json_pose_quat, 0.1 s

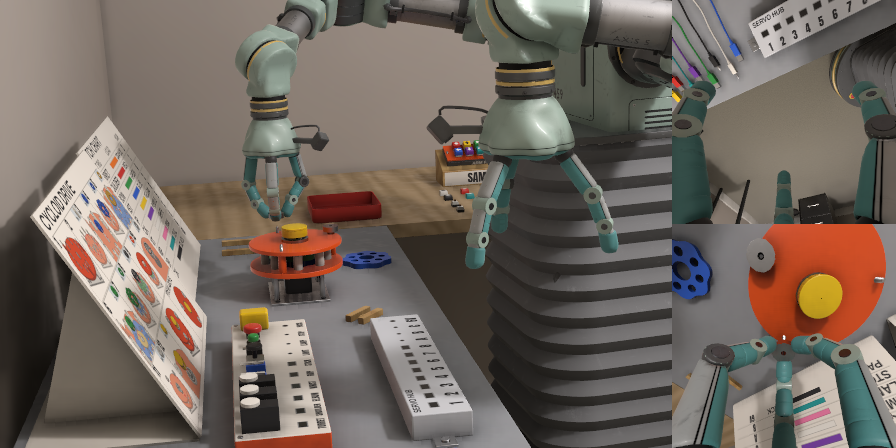R 552 -126 123, 0 0 -100, 95 32 0, 19, tips 0 -18 146, 15 8 145, -15 9 145. L 378 509 209, 0 0 -100, 0 -100 0, 142, tips 0 82 147, 71 -41 147, -71 -41 147. Base. Camera 780 1525 494, -19 -95 -23, -98 21 -6
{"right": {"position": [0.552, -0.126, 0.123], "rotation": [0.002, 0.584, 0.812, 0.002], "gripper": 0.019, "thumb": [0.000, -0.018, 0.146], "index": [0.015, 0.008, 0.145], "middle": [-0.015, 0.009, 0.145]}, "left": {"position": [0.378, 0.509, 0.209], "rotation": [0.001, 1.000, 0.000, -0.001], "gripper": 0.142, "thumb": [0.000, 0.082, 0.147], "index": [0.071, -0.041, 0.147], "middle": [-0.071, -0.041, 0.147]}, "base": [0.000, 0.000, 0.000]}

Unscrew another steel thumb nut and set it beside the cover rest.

{"right": {"position": [0.545, -0.145, 0.130], "rotation": [0.002, 0.639, 0.769, 0.001], "gripper": 0.004, "thumb": [0.000, -0.010, 0.143], "index": [0.005, 0.003, 0.140], "middle": [-0.004, 0.003, 0.140]}, "left": {"rotation": [0.000, 1.000, 0.001, -0.001]}}
